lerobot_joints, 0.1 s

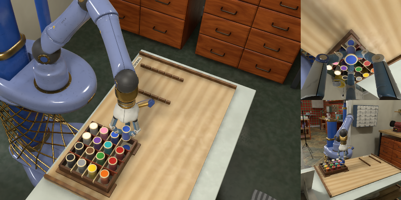R joints -26 34 -59 100 32 65 30, 493 -133 138, 0 0 -100, 29 -96 0, 28, tips 0 -21 146, 19 11 146, -19 11 145. Torso joints 467. Base. Camera 849 -806 1172, -25 61 -75, 90 43 6
{"j1.pos": -26.2, "j2.pos": 33.7, "j3.pos": -59.4, "j4.pos": 99.9, "j5.pos": 32.1, "j6.pos": 65.1, "j7.pos": 30.2, "grip.pos": 19, "thumb_x.pos": 0.0, "thumb_y.pos": -21.0, "thumb_z.pos": 146.0, "index_x.pos": 19.0, "index_y.pos": 11.0, "index_z.pos": 146.0, "middle_x.pos": -19.5, "middle_y.pos": 11.2, "middle_z.pos": 145.5, "t1.pos": 467.3, "forward.pos": 0.0, "left.pos": 0.0, "turn_left.pos": 0.0}

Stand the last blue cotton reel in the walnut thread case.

{"j1.pos": -26.0, "j2.pos": 34.2, "j3.pos": -59.1, "j4.pos": 100.2, "j5.pos": 32.3, "j6.pos": 64.4, "j7.pos": 30.0, "grip.pos": 9, "thumb_x.pos": 0.0, "thumb_y.pos": -12.0, "thumb_z.pos": 141.9, "index_x.pos": 6.0, "index_y.pos": 3.0, "index_z.pos": 140.0, "middle_x.pos": -8.5, "middle_y.pos": 5.2, "middle_z.pos": 140.5, "t1.pos": 467.3, "forward.pos": 0.0, "left.pos": 0.1, "turn_left.pos": 0.0}
